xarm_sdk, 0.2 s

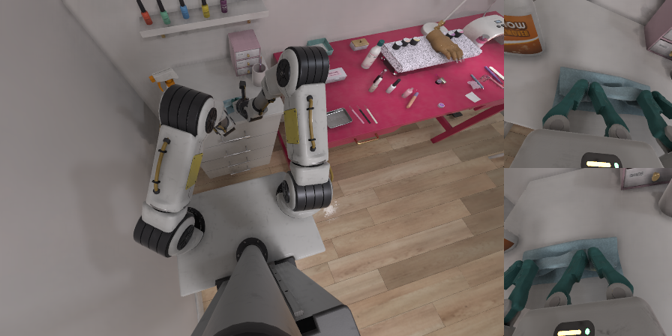R 580 -94 44, 84 22 -50, 26 -97 0, 2. L 559 6 45, 87 12 -47, 14 -99 0, 2. Camera -3 -16 675, 35 -10 -93, -26 -96 0
right.set_servo_cartesian([580.4, -93.8, 44.5, 179.8, -60.0, 15.2])
right.set_gripper_position(19)
left.set_servo_cartesian([558.6, 6.1, 45.0, -179.8, -62.0, 7.9])
left.set_gripper_position(19)

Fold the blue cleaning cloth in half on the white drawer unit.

right.set_servo_cartesian([580.5, -93.9, 44.5, 179.8, -60.0, 15.1])
right.set_gripper_position(0)
left.set_servo_cartesian([558.7, 6.0, 45.0, -180.0, -62.0, 8.0])
left.set_gripper_position(0)
